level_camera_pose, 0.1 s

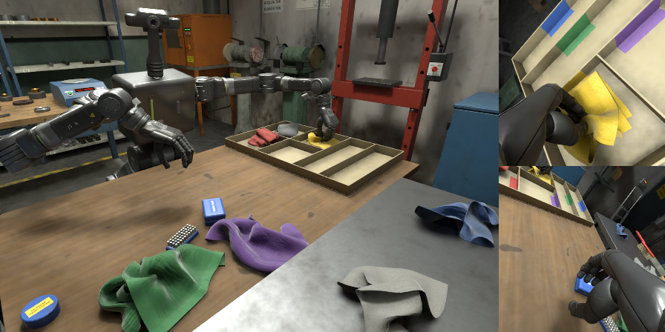R -215 339 767, 13 99 1, 99 -13 10, 40, tips 15 19 124, 21 74 125, 4 74 125, -13 75 122, -28 77 109. L 311 431 1224, -18 95 25, -55 -31 78, 0, tips 12 -43 122, 18 -59 126, 4 -58 127, -12 -50 121, -27 -51 109. Base. Camera 1272, -1 42 91, 100 2 0
R446585442513599501599487510040t500500500i500500500m500500500r500500500l500500500 L578608556482595525445469578000t500500500i500500500m500500500r500500500l500500500 B500500500

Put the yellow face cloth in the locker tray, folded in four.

Ri500499500r500499500 L578608556482595524445470578000t506474487i501520492m500512495
